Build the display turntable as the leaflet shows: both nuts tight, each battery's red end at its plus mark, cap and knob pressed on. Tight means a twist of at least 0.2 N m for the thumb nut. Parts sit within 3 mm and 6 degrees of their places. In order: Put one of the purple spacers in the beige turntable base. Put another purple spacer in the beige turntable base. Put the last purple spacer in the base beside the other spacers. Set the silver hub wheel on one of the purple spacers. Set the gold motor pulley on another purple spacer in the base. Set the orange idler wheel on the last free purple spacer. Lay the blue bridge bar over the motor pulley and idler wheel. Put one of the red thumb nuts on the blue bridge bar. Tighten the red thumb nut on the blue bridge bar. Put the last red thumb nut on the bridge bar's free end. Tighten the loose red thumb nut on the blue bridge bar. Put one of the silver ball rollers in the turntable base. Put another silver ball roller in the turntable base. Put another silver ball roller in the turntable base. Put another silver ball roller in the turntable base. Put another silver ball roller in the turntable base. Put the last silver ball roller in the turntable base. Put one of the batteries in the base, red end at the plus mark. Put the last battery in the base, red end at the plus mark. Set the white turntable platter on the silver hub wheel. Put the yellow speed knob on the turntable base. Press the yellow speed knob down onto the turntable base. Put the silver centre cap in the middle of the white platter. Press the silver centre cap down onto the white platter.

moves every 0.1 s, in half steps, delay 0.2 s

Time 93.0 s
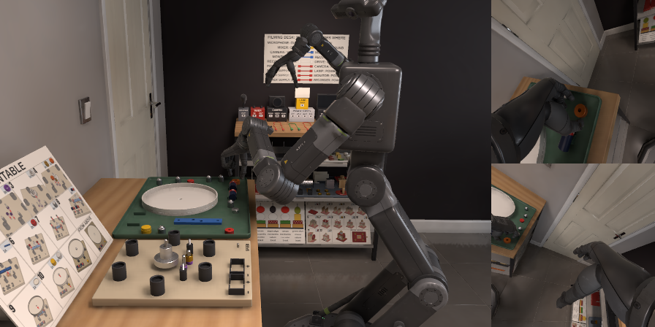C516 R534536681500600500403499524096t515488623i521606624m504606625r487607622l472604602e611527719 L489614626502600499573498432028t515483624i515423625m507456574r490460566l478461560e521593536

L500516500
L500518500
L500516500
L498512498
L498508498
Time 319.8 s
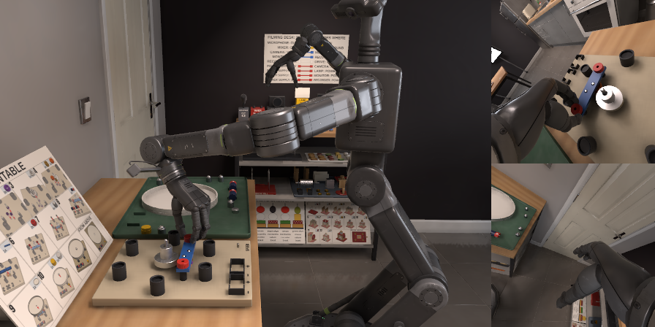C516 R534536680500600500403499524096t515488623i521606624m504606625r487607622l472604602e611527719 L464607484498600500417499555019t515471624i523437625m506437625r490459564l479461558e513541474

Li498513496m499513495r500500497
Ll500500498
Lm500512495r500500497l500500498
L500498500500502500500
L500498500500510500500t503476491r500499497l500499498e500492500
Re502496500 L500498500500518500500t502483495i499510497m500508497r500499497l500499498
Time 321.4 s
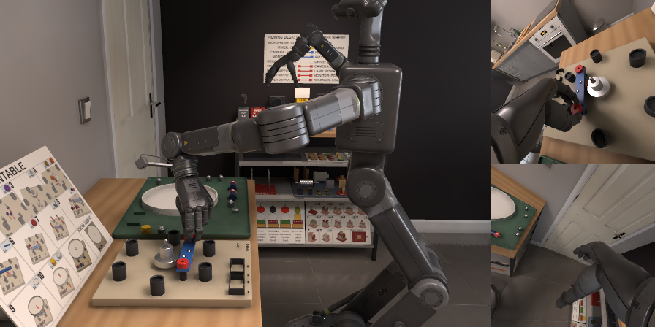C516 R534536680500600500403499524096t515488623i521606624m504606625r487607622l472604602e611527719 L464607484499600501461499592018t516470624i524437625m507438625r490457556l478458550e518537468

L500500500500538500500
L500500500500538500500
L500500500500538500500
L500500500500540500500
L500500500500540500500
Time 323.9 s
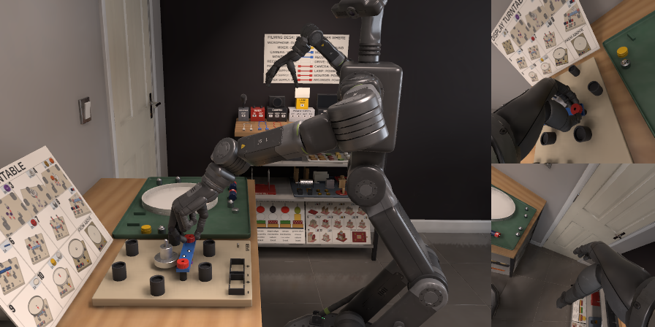C516 R534536680499600500403499524096t515488623i521606624m504606625r487607622l472604602e611527719 L465607483501600501598498519017t515470624i523438625m505438625r490457556l478458550e552530450

L498500500500540500500
L498500500500540500500
L498500500500540500500
L498500500500540500500
L498500500500540500500
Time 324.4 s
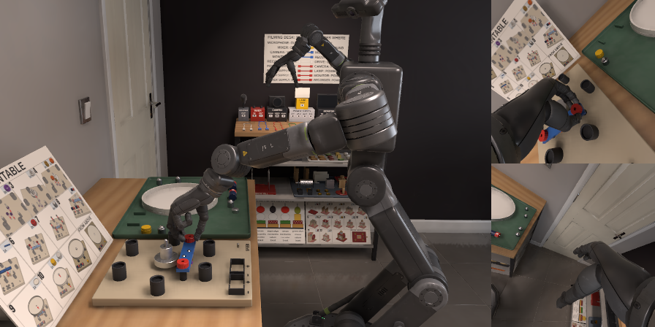C516 R534536680499600500403499524096t515488623i521606624m504606625r487607622l472604602e611527719 L465607483501600501599499484017t515470624i523438625m505438625r490457556l478458550e554529449

L498500502500540500500
L498500502500540500500
L498500502500540500500
L498500502500540500500
L498500502500540500500
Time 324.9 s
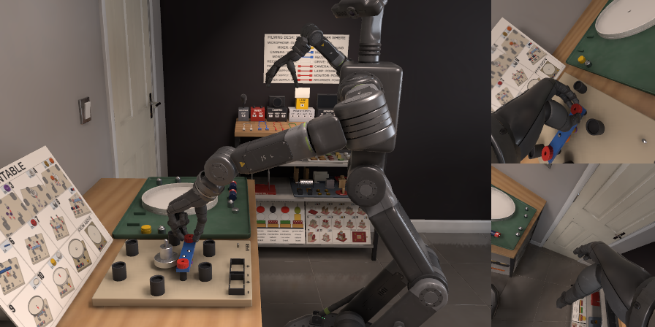C516 R534536680499600500403499524096t515488623i521606624m504606625r487607622l472604602e611527719 L464607483501600500587499451017t515470624i523438625m505438625r490457556l478458550e552530450

L498500502498540500500
L498500502498540500500
L498500502500540500500
L498500500500540500500
L498500500500540500500
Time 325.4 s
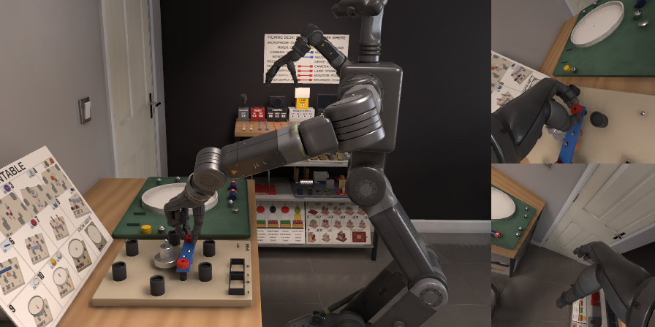C516 R534536680499600500403499524096t515488623i521606624m504606625r487607622l472604602e611527719 L464607483501600499565499424017t514470624i523438625m505438625r490457556l478458550e547531451

L498500502500540498500
L498500502500540498500e466502514
Re498500500 L496500503500540500500
L496500503500540500500e464502515
L498498502498538500500
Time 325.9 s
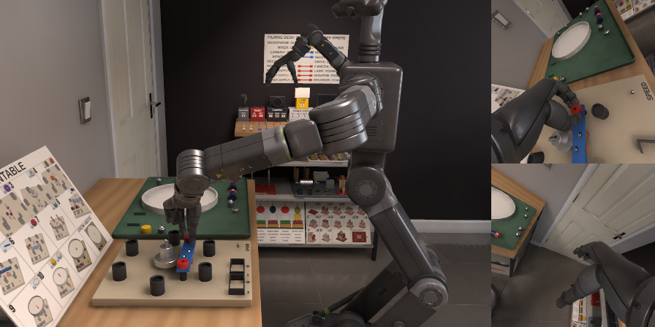C516 R534536680499600501403499524096t515488623i521606624m504606625r487607622l472604602e612526718 L464607483501600499533499406017t514470624i523438625m505439625r490457556l478458550e539533454

L498498502498538500500
L498500502500540500500
L498500500500540500500
L498500502500540498500
L498500502498538498500
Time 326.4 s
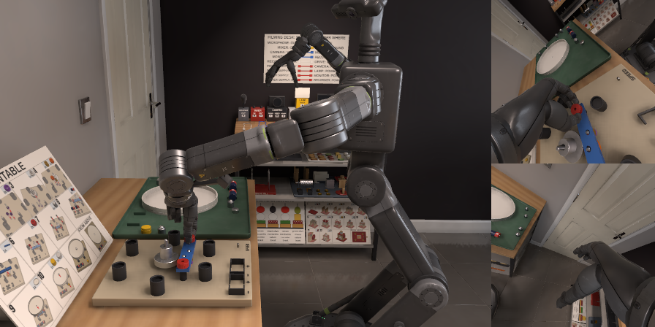C516 R534536680499600501403499524096t515488623i521606624m504606625r487607622l472604602e611527719 L464607483500600499498499400017t514470624i523438625m505439625r490457556l478458550e531534459

L498500502498538500500
L498500502498540500500
L498500502500540500500
L498500502500540500500
L498500502498538500500
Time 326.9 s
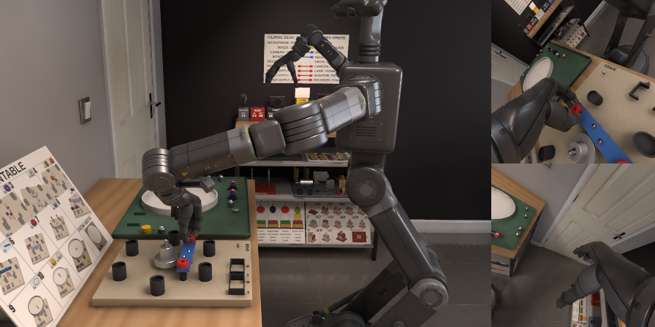C516 R534536680499600501403499524096t515488623i521606624m504606625r487607622l472604602e611527719 L464607483500600499464499407017t514470624i523438625m505439625r490457556l478458550e522536464

L498500502498540498500e470498526
Re502496500 L500500502498540498500
L500500502498540500500
L500500502498540500500
L500500502500540500500
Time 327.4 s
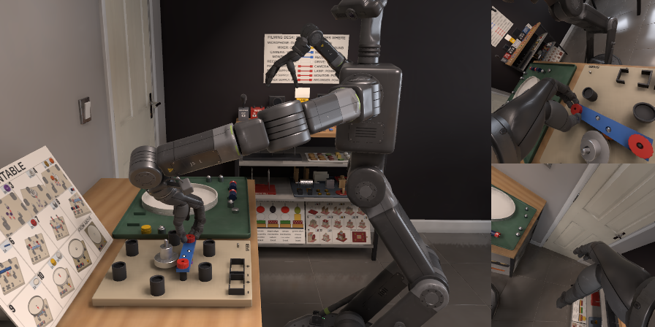C516 R534536680500600501403499524096t515488623i521606624m504606625r487607622l472604602e611527719 L464607483500600499434499425017t514470624i523438625m505439625r490457556l478458550e516536470

L500500502500540500500
L500500502498540500500
L500500502498538500500
L501500504498536500500
L500500502498530500500
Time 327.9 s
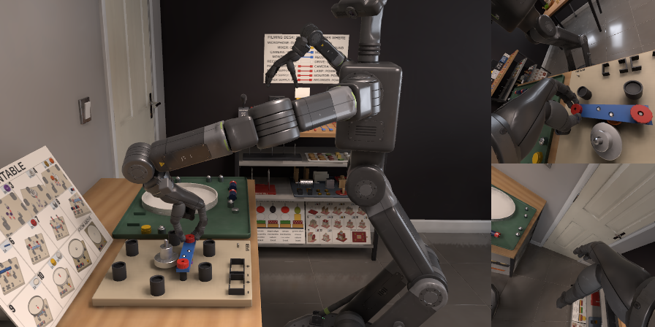C516 R534536680500600501403499524096t515488623i521606624m504606625r487607622l472604602e611527719 L464607483499600500412499453017t514470624i523438625m505439625r490457556l478458550e512536475

L500500502498522500500t500475490m501510495
hold
L500500502500504500500
hold
Lm499510496
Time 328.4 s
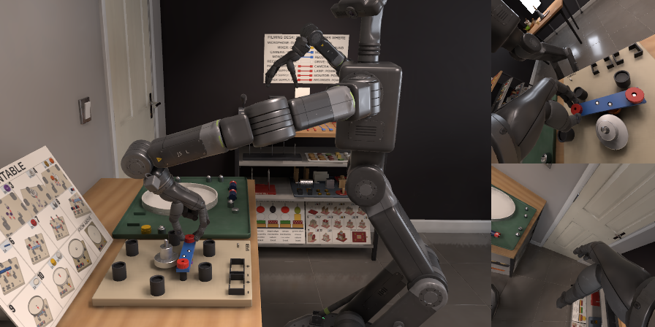C516 R534536680500600500403499524096t515488623i521606624m504606625r487607622l472604602e611527719 L464607484499600499404499471017t514471624i523438625m507438625r490457556l478458550e510536476

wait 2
L500500502498500500500t501483495i499509497m500507498
Lt500496499i500502499m500502499
L500498502t500501500i500499500m500499500
Lt500501500i499499500m500499500
Lt499501500i499498500m500498500
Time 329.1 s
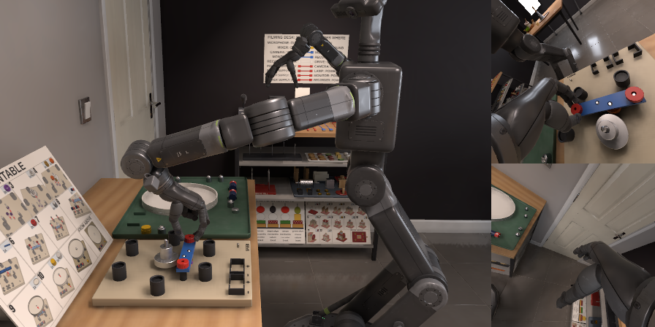C516 R534536680500600500403499524096t515488623i521606624m504606625r487607622l472604602e611527719 L464607484499600500404499472019t515472624i524437625m507438625r490457556l478458550e510536476

Lt499502500i500498500m500497500
Lt500506500i500493500m500492500r500501502l500501501
Lt500508500i500490500m500490500r500503503l501502505
Lt501506500i500493500r500501505l500501504
Lr500501503l501502504
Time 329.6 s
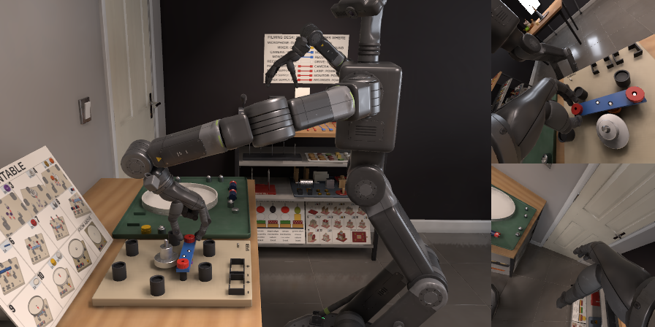C516 R534536680500600500403499524096t515488623i521606624m504606625r487607622l472604602e611527719 L463607484499600499404499472034t514478624i523429625m507429625r490458558l478460552e510536476

Lr500500502l500501504
Lr500500502l501501504
Lr500500502l500499503
Lr500500502l500500502
Lr500500502l500500501
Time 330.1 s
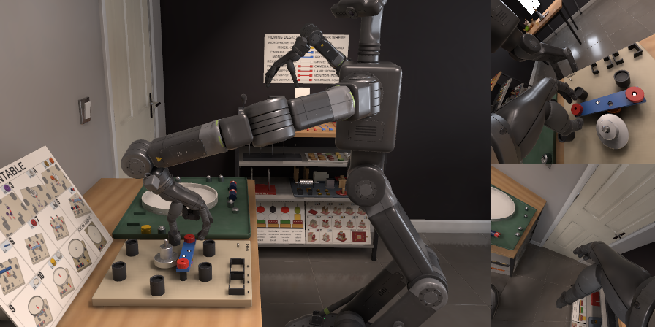C516 R534536680500600500403499524096t515488623i521606624m504606625r487607622l472604602e611527719 L464607484499600499404499472040t515481624i523426625m507426625r490459563l478461559e510536476

Lr500500502
L500498500500496500500r500500502
L500498500500484500500
L500498500500470500500r500501501
L500498500500452500500
L500496500500440500500
L500496500500436500500
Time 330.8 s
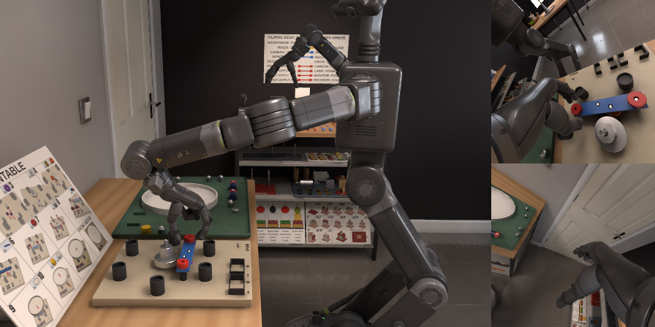C516 R534536680500600500403499524096t515488623i521606624m504606625r487607622l472604602e611527719 L463607484499600499410499457040t515481624i523426625m507426625r490460566l479461560e512537475

L500498502500436500500e531494468
Re498500500 L500498500500436500500
L500498500500434502500
L500496500500434502500
L502500500502436500500
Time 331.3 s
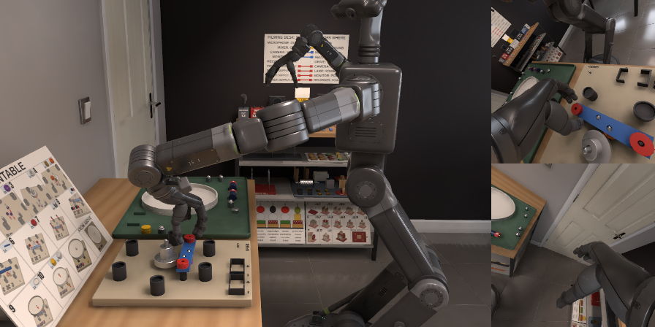C516 R534536680500600500403500524096t515488623i521606624m504606625r487607622l472604602e611527719 L463607483500600498448498415040t515481624i523426625m507425625r490460566l479461560e520535466

L500498500502434500500
L500500500500436502500
L500498502500436502500
L500498502500436500500
L500498502500434500500
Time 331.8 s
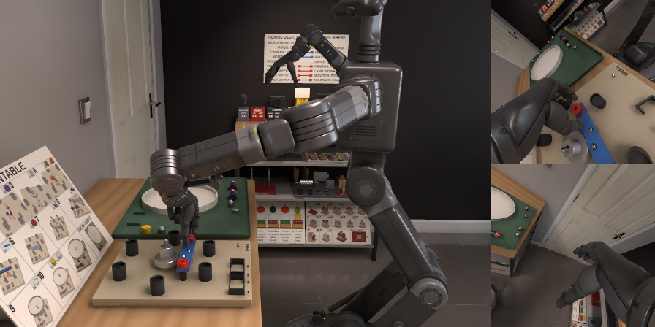C516 R534536680500600500403499524096t515488623i521606624m504606625r487607622l472604602e611527719 L463607483501600498504498400040t515481624i523426625m507425625r490460566l479461560e534534457

L500498502500434500500
L500498502500434502500
L500498502500436502500
L500498500500436500500
L498498500500436500500
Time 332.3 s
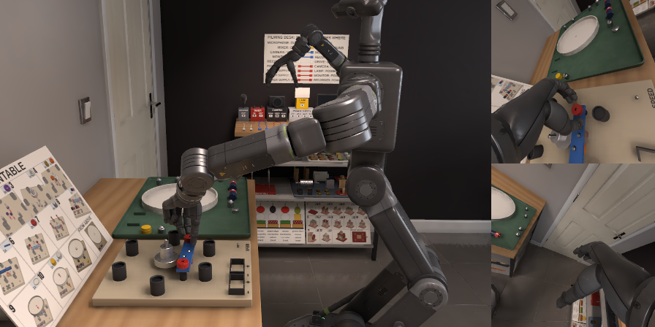C516 R534536680500600500403499524096t515488623i521606624m504606625r487607622l472604602e611527719 L464607483501600499559498419040t515481624i523426625m507425625r490460566l479461560e547531451

L498498502500438500500
L500498502500440500500
L500498502500440500500
L500500502500440500500
L500498502500438500500
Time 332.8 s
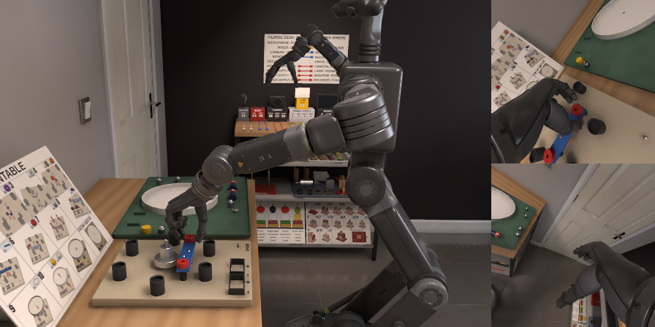C516 R534536680499600500403499524096t515488623i521606624m504606625r487607622l472604602e611527719 L464607483502600500593498463040t515481624i523426625m507425625r490460566l479461560e554529449

L498498500500436500500
L496498499500434502500
L496498499500434502500
L496498501500434500500
L498500500500434498500
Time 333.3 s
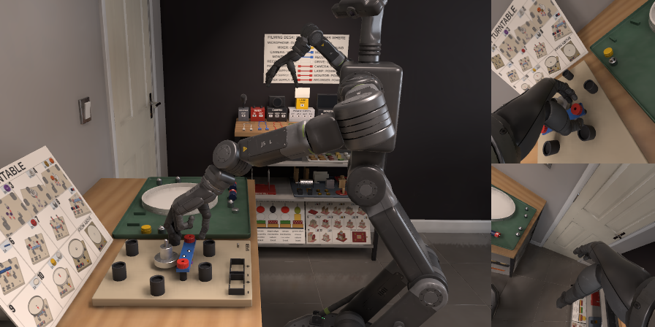C516 R534536680499600500403499524096t515488623i521606624m504606625r487607622l472604602e611527719 L465607483501600501598499518040t515481624i523426625m507425625r490460566l479461560e551530450

L498500502500434498500
L498500502498436500500
L498500500498434500500e445506522
Re500500500 L498500500500434498500
L498498500500434498500e444504527
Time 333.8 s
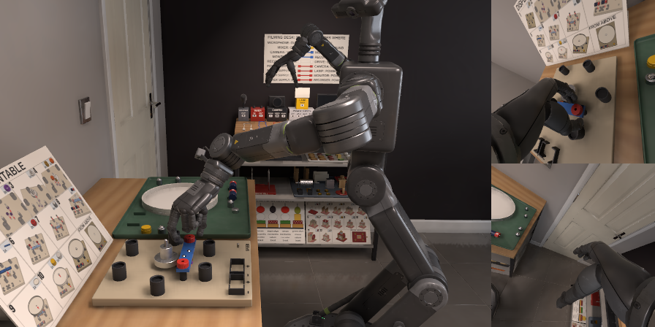C516 R534536680499600500403499524096t515488623i521606624m504606625r487607622l472604602e612526719 L465607484500600501572499570040t515481624i523426625m507425625r490460566l479461560e540533454

L502502502500436498500
L500496502500434500500
L500502502500434498500
L498500500500436500500
L498500500500436500500
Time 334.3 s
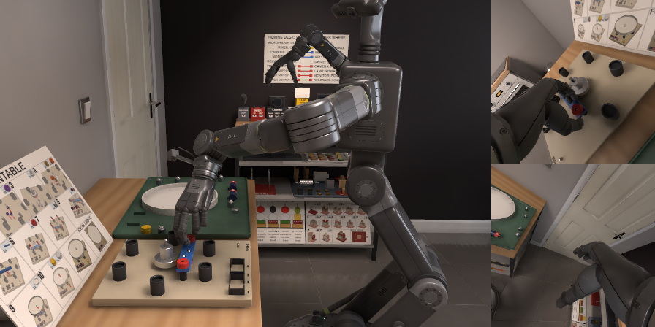C516 R534536680499600500403499524096t515488623i521606624m504606625r487607622l472604602e611527719 L465607484499600502520499598040t515481624i523426625m507425625r490460566l479461560e527535461

L500498500500436500500e463504529
L500500502500436498500
L498498502500436500500
L498500502500436500500
L500498500500436500500
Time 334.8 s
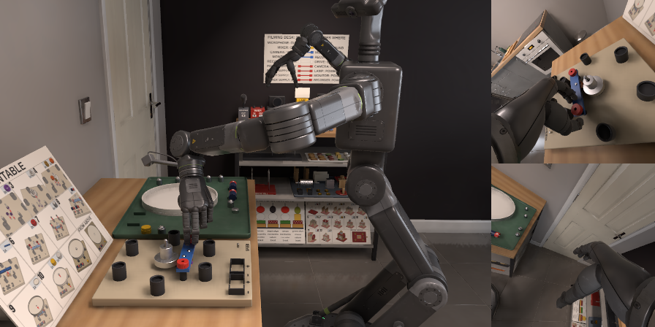C516 R534536680499600500403499524096t515488623i521606624m504606625r487607622l472604602e612527719 L464607484499600501463499593040t515481624i523426625m507425625r490460566l479461560e518538469

L502500500500436498500
L500500500500446500500
L500502500500458500500
L502502500500476500500
hold
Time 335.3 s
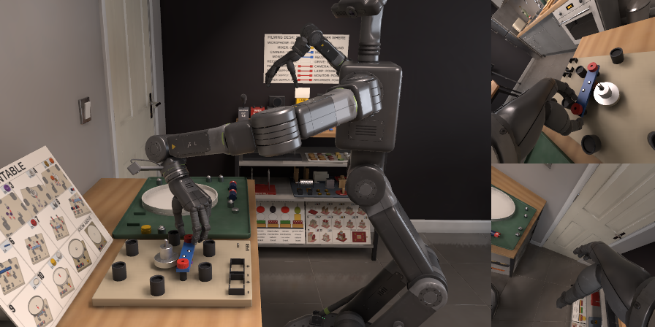C516 R534536680500600500403499524096t515488623i521606624m504606625r487607622l472604602e612527719 L464607484498600500421499561040t515481624i523426625m507425625r490460566l479461560e513541474

L500498500
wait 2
Lt500499500i501501500m499501500
Lt500496500i501504500m499505500
Lt500496500
Lt500496500i500504500m500504500
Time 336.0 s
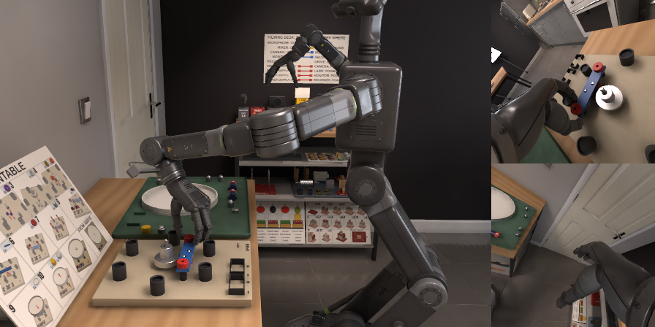C516 R534536680500600500403499524096t515488623i521606624m504606625r487607622l472604602e612527719 L464608484499600500417499555037t515480624i524428625m506427625r490460566l479461560e513541474

Lt500497500i500504500m500504500
Lt500497500i500504500m500504500
Lt500497500i500504500m500504500
Lt500497500i500504500m500504500
Lt500496500i500504500m500504500
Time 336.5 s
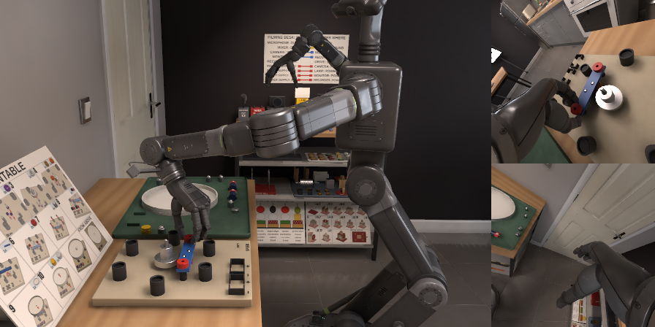C516 R534536680500600500403499524096t515488623i521606624m504606625r487607622l472604602e611527719 L464608484499600500417499555026t515475624i524434625m506434625r490460566l479461560e513541474

Lt500496500i500505500m500505500
Lt500501500i499500500m501500500
Lt500492498i499504499m500504498r500500499l500500499
Lt502481494i498509497m500508496r500500497l501500497
Lt503472490i498514495m499513494
Lt503474491r500500497l501499497
Lt502474491i498515495m499513495r500500497l501500497
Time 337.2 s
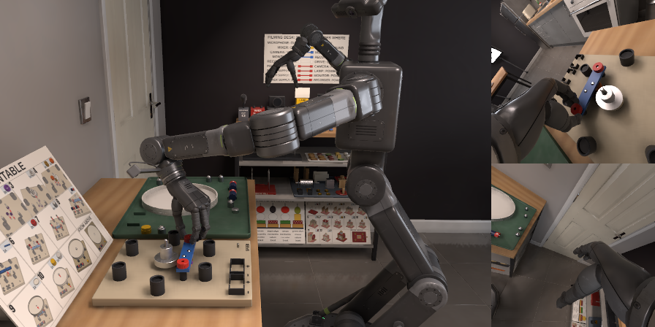C516 R534536680500600500403499524096t515488623i521606624m504606625r487607622l472604602e611527719 L464608484499600500417499555019t515471624i524437625m506437625r490460564l479461558e513541474

Lr500500497l500500498
Lr500500497l500500498
hold
Lr500499498l500499498
hold
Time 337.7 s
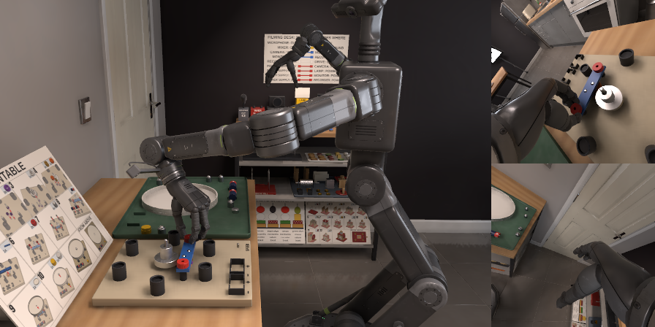C516 R534536680500600500403499524096t515488623i521606624m504606625r487607622l472604602e611527719 L464608484499600500417499555017t515470624i525438625m505438625r491460559l479460553e513541474

hold
L500498502500508500500t502474490r499499498l500499499
L500498502500516500500e501490496
L500498502500528500500t502477492i497512496m500511495r499499499l500499499
L502498502500536500500t501480493i497511496m500510496r500498499l500499499
L502498500500538500500t501481494
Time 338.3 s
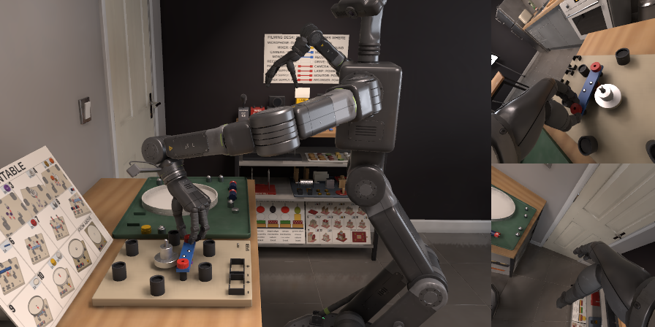C516 R534536680500600500403500524096t515488623i521606624m504606625r487607622l472604602e611527719 L464608484499600500423499564017t515470624i525438625m505438625r490459556l478459551e513540473

L502498500500538500500t501478492i498513495
L502498500500540500500t502475491i498514495m500512495
L502498500500540500500
L502498500500540500500t502474490i497514495m500512494
L500500500500538500500
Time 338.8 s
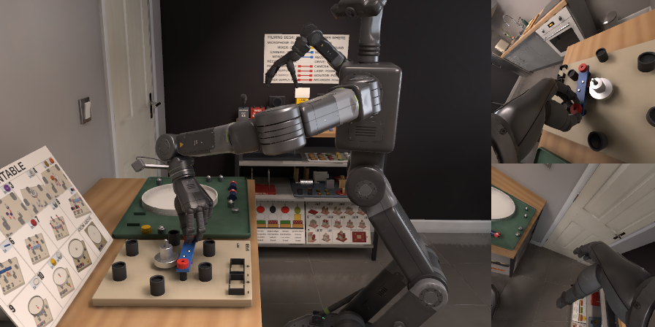C516 R534536680500600500403499524096t515488623i521606624m504606625r487607622l472604602e611527719 L464608484499600501450499587017t516470624i524438625m505438625r490457556l478458551e517538470

L500498500500538500500
L502498500500538500500
L502498500500540500500
L502498500500540500500
L502498500500538500500e521488482
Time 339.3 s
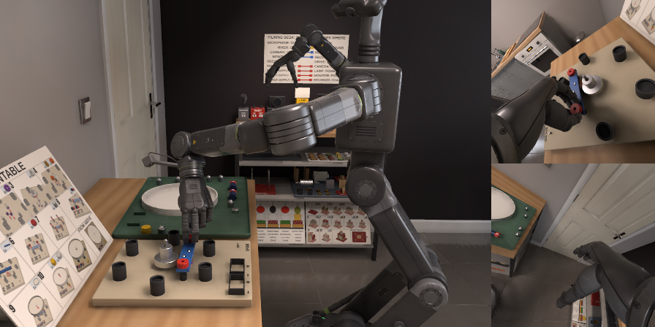C516 R534536680500600500403499524096t515488623i521606624m504606625r487607622l472604602e611527719 L464608484499600501483499599017t516470624i524438625m505438625r490457556l478458551e521537465

Re502496500 L502496500500538500500
L502498500500538500500t500474490
L500498500500540500500
L500498500500540500500
L502498498500540500500
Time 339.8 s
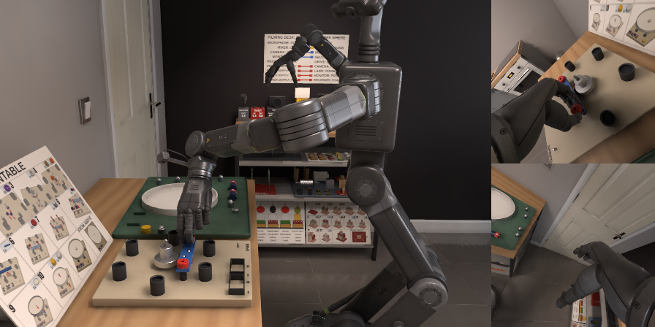C516 R534536680500600500403499524096t515488623i521606624m504606625r487607622l472604602e611527719 L464608484500600501519499598017t515470624i524438625m505438625r490457556l478458551e527534461

L502498498500538500500
L500498498500538500500
L500498498500540500500
L502498498500540500500
L502498498500538500500
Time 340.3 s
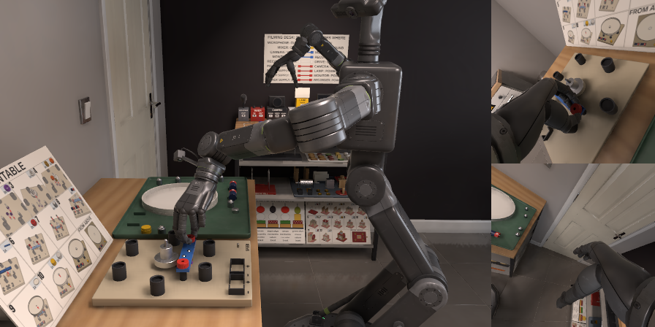C516 R534536680500600500403499524096t515488623i521606624m504606625r487607622l472604602e611527719 L465608484501600501552499585017t514470624i524438625m505438625r490457556l478458551e535533457

L500498498500538500500
L500498498500538500500
L502498498500538502500
L500498498502540502500
L500498498502540500500
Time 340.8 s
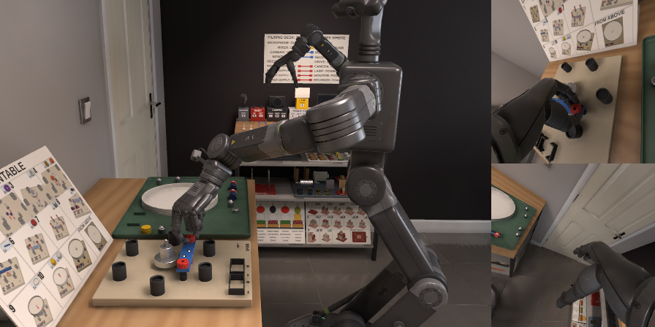C516 R534536680500600500403499524096t515488623i521606624m504606625r487607622l472604602e611527719 L465608484501600501578499562017t514470624i524438625m505438625r490457556l478458551e543532453

L500498498500538500500
L498498498500538500500
L498498498500540500500
L498498500500540500500
L498498498500538500500
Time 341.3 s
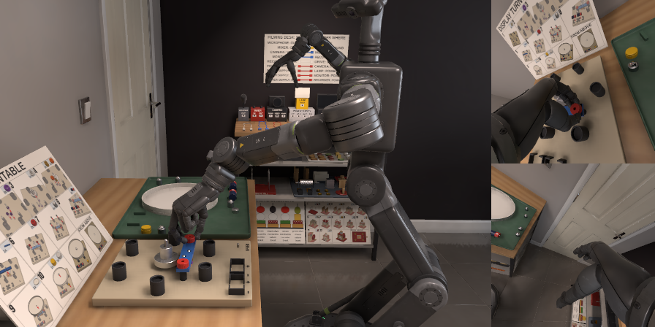C516 R534536680499600500403499524096t515488623i521606624m504606625r487607622l472604602e611527719 L465608483501600501595499531017t514470624i524438625m505438625r490457556l478458551e550531450

L498498498502538500500
L498498498502538500500t503474490m501512495
L498498498500538500500
L498498498500538502500
L498498500500540500500
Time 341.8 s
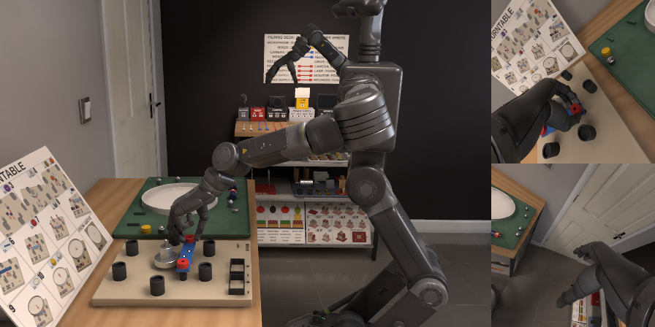C516 R534536680499600500403499524096t515488623i521606624m504606625r487607622l472604602e611527719 L465608483502600500600498496017t514470624i524438625m506438625r490457556l478458551e553530449

L498498502500540500500
L498498502500540500500
L498500502500540500500
L498500502500540500500t504474490
L498500502500540500500
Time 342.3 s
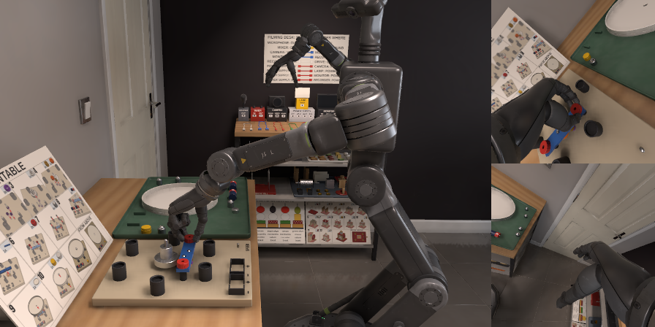C516 R534536680499600500403499524096t515488623i521606624m504606625r487607622l472604602e611527719 L464608483501600500592499462017t514470624i524438625m507438625r490457556l478458551e553530449

L498500502500540500500
L498500502500540500500
L498500502500540500500
L498498502500540500500
L498498502500540498500
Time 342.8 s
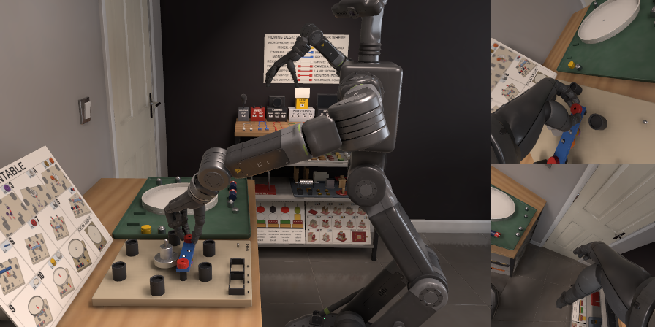C516 R534536680499600500403499524096t515488623i521606624m504606625r487607622l472604602e611527719 L464608483501600500573499432017t514470624i524438625m507438625r490457556l478458551e550531450

L498498502500540498500
L498498502500540500500
L499498504500540500500
L501498504498538500500
L500498502498538500500t505474490
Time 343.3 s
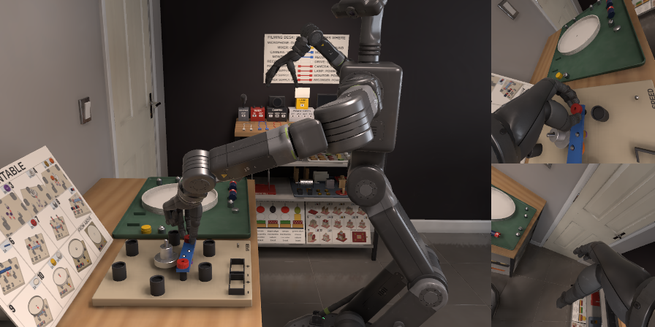C516 R534536680499600501403499524096t515488623i521606624m504606625r487607622l472604602e611527719 L464608483501600500544499410017t515470624i524438625m507438625r490457556l478458551e543533453

L500498502500540500500e464502515
L500498502500540500500
L500498502500540500500
L500500502500538498500
L502500502498540498500
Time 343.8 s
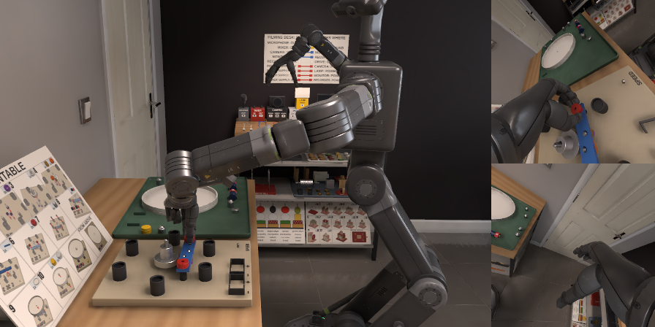C516 R534536680500600501403499524096t515488623i521606624m504606625r487607622l472604602e612526719 L464608483500600499511499401017t516470624i524438625m507438625r490457556l478458551e535534457

L502498502498540500500
L502498502500538500500
L500498502500540498500e464502523
Re494506501 L501498504500540498500
L500498502498540500500
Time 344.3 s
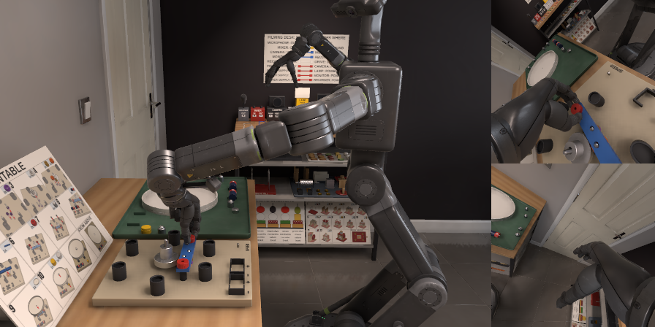C516 R534536680499600501403499524096t515488623i521606624m504606625r487607622l472604602e611527719 L464608483500600499475499403017t516470624i524438625m507438625r490457556l478458551e526536462

L502498502500538500500
L502498502500538500500
L502498500498540500500t502474490
L502498500498540500500
L502498500500540500500
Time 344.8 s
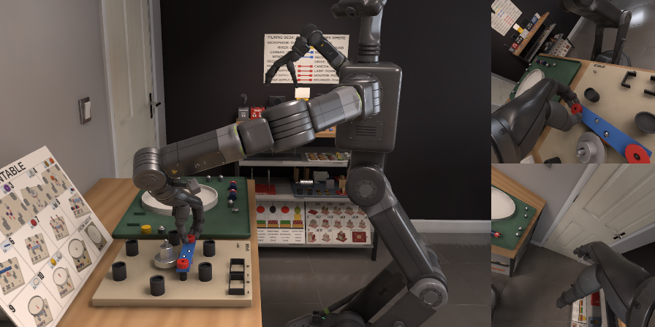C516 R534536680500600501403500524096t515488623i521606624m504606625r487607622l472604602e611527719 L463608483499600499443499418017t517470624i524438625m507438625r490457556l478458551e518536468

L500498500500538500500
L500500500498540498500
L500500502498540500500
L500500502500540500500
L502500502500538500500
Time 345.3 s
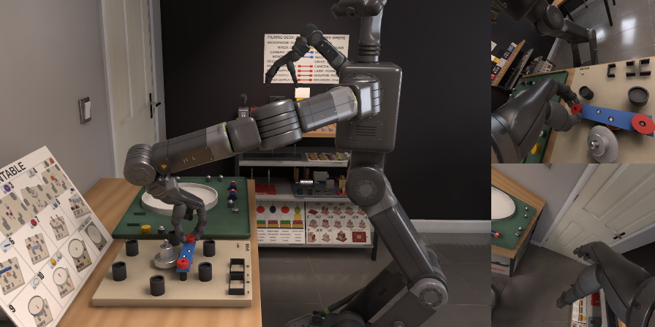C516 R534536680500600500403499524096t515488623i521606624m504606625r487607622l472604602e611527719 L463608484499600499418499443017t517470624i524438625m507438625r490457556l478458551e513537473

L502500502500538500500
L500500500500532500500t501473490m499511495
L500500500500522500500
L500500502498512500500
hold
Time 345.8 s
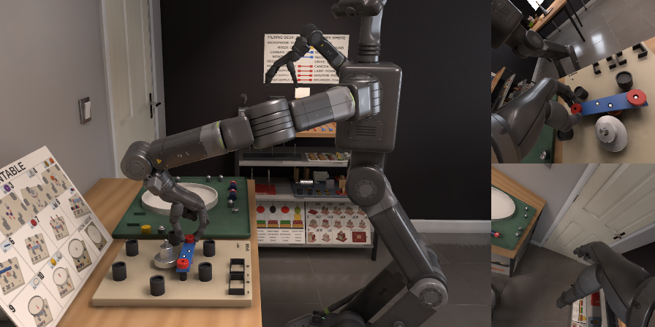C516 R534536680500600500403499524096t515488623i521606624m504606625r487607622l472604602e611527719 L463608484499600500405499469017t516470624i524438625m507438625r490457556l478458551e510537476

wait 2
Lt501480493i498510496m499509496
L500498502t500493498i499503499m500503499
Lt500501500i500499500m500499500
Lt500501500i500499500m500498500
L500498500t500501500i500498500m500498500
Lt500502500i500498500m500498500
